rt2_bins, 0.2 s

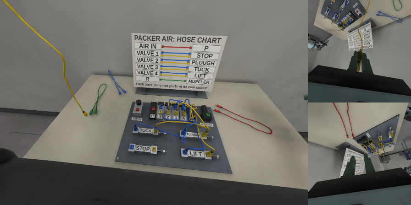R 464 -519 251, 26 70 -67, -94 34 0, 25. L 398 390 548, 48 -60 -64, 78 62 1, 13. Base. Head 5 50. Camera 175 7 522, 64 6 -76, 9 -100 0

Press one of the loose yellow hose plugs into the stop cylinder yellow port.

0 128 128 128 128 128 128 197 117 128 97 128 129 118 255 128 128 128 128 128
